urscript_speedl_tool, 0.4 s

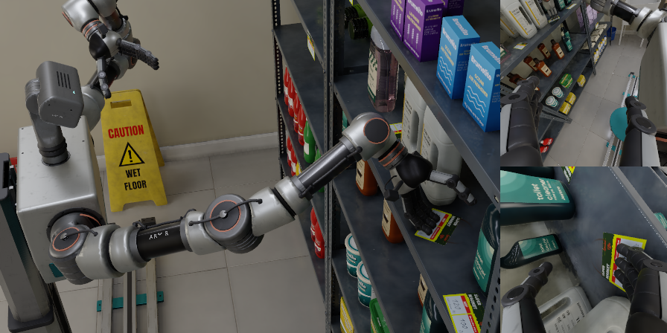R 349 948 1069, 67 62 -42, -52 79 32, 98, tips 0 -59 145, 23 57 146, 0 57 147, -23 57 147. L -370 870 1569, 58 56 -59, -80 28 -52, 126, tips 0 76 145, 23 -74 147, 0 -74 147, -23 -74 147. Base. Camera 2306, -4 60 80, 100 6 0

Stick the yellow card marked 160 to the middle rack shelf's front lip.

speedl(in_tool([0.020, 0.010, -0.012, 0.00, -0.30, -0.24]), a=5) # right
rq_move(56) # right
set_thumb([0.000, 0.000, 0.000]) # right
set_index([0.000, 0.000, 0.000]) # right
set_middle([0.000, 0.000, 0.000]) # right
set_ring([0.000, 0.000, 0.000]) # right
speedl(in_tool([0.000, 0.000, 0.000, 0.00, 0.00, 0.00]), a=5) # left
rq_move(0) # left
set_thumb([0.000, 0.000, 0.000]) # left
set_index([0.000, 0.000, 0.000]) # left
set_middle([0.000, 0.000, 0.000]) # left
set_ring([0.000, 0.000, 0.000]) # left
set_base([0.000, 0.000, 0.000])
